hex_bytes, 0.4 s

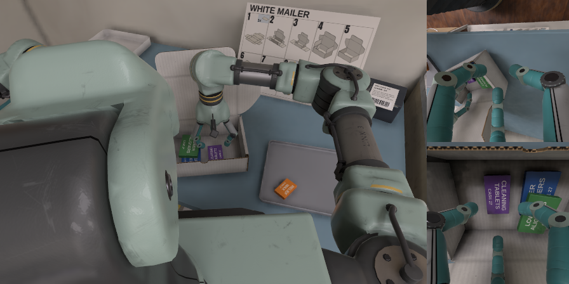R -31 580 516, -1 100 0, -89 -1 45, 65, tips 0 -40 146, 35 20 147, -35 20 146. L -274 487 435, 31 95 1, -95 31 -4, 37, tips 0 27 147, 23 -13 146, -23 -13 147. Base. Camera 1511, -4 76 65, 100 6 0

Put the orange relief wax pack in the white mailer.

7E145F6B37FD7F66A28B28008008007F17FB800800800800800800800800800800BBD800800800800800800800800800800800800
